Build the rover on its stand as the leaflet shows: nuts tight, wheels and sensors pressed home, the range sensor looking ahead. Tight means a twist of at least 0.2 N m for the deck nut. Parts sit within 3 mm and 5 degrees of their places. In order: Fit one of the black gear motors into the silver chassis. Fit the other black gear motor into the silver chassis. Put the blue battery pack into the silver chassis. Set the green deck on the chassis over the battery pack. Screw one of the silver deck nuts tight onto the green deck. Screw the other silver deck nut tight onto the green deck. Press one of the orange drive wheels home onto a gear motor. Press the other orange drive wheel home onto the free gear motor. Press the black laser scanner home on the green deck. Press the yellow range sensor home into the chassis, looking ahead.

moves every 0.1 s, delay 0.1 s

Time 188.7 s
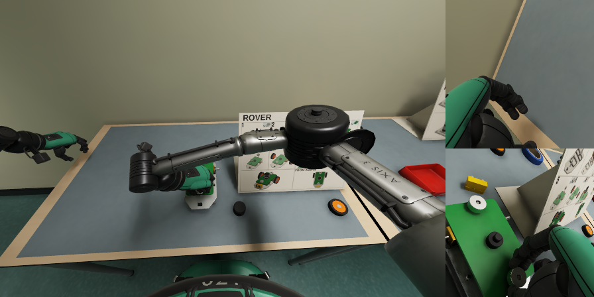C547 R481611310500600500583500556022t511528624i524562625m507569626r490542556l478541551e542548302 L348619351473596512459500409037t515479624i523428625m507428625r490460566l478461559e376541252 E498542

R500500499500460500500t504497500m500499500r500499506l501498505
R500500499501449500500t503500501r500499504
R500499498501449500500i500501500e533474506
R500499498500466501500t501501500r500500502l500500502
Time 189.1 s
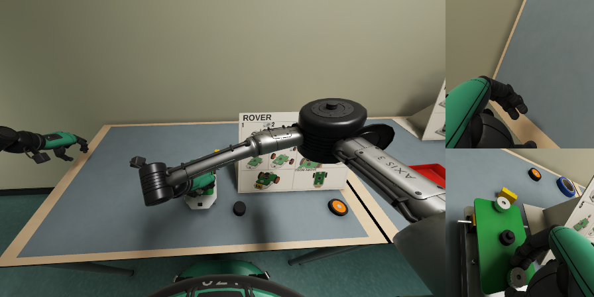C547 R481611310500600500548500588029t514524624i523568626m507569626r490541561l479539556e549544304 L348619351473596512459500409037t515479624i523428625m507428625r490460566l478461559e376541252 E498542

hold
R500500500500498500500r500500502l500500502
R499500500500500500500r500500502l500500502
Rr500500502
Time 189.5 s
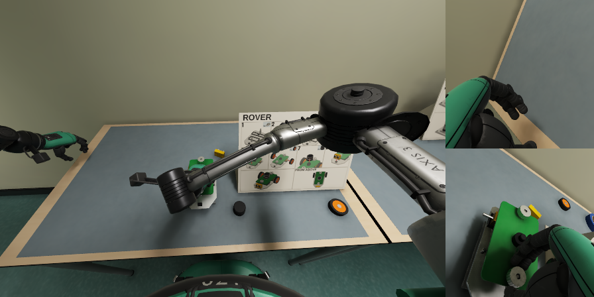C547 R481611309500600500519500598028t515525624i523568625m507569626r490541563l479539558e555539304 L348619351473596512459500409037t515479624i523428625m507428625r490460566l478461559e376541251 E498542

R500499500t500503500i500497500m500496500r500499502
R501499500500501500500t500505500i500495500m500494500
Ri500495500m500494500
R500500500500502500500t500502500i500495500m500499499
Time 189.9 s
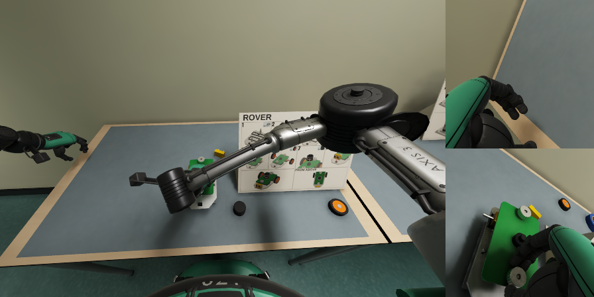C547 R481611309500600500520500598023t515528624i524565625m507566626r490540566l478539559e555539304 L348619351473596512459500409037t515479624i523428625m507428625r490460566l478461559e376541251 E498542

Rt500506498i500497499m499495498
R500500500500502500500t502521493i499491497m499489495r500501498l500500498
R500500500500502500500t503528490i498488496m499485494r500500497l501500497
R500499500500502500500i498489496r500500497
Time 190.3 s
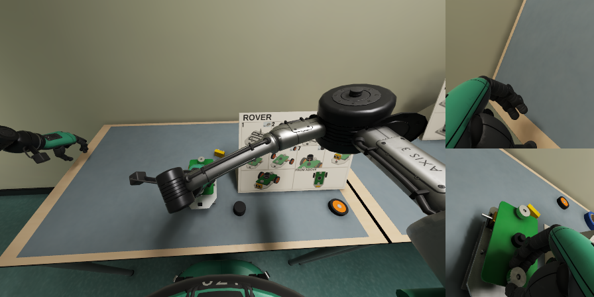C548 R481611309500600500522500598018t515530624i524561625m506564625r490540566l478539559e555540304 L348619351473596512459500409037t515479624i523428625m507428625r490460566l478461559e376541251 E498542

R500499500500503500500m499485494r500500497l501501497
R501499500500507500500t503529488i498488496m499483493r500500497
R501500500500513500500t504532486i498487495m499482492r500500497l500500498
R502500500500518500500t505534484i497486494m500480491r500500497l500500498
